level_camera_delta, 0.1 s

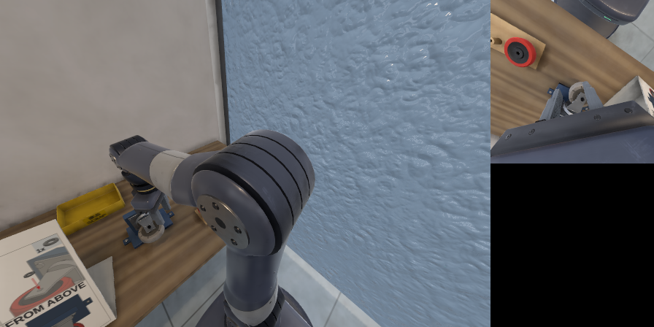R -254 431 309, 0 100 0, 0 0 -100, 42. Base. Camera 585, 0 61 79, 100 0 0

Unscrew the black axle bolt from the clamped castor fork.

R455506487499522501500 B500500500
